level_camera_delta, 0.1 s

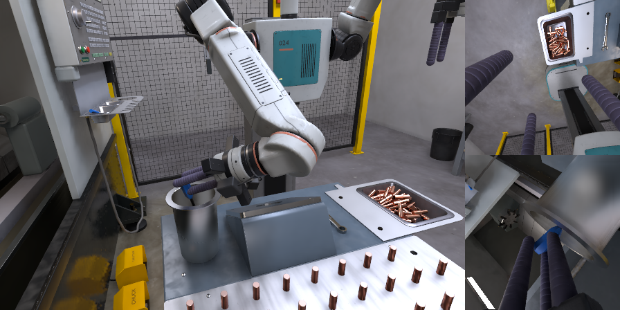R -114 263 501, -86 40 30, 38 92 -13, 24. L 536 57 696, 0 100 0, -96 0 -27, 116. Camera 1137, -2 38 93, 100 5 0

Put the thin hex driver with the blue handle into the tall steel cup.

R501506499500500500515 L500500500
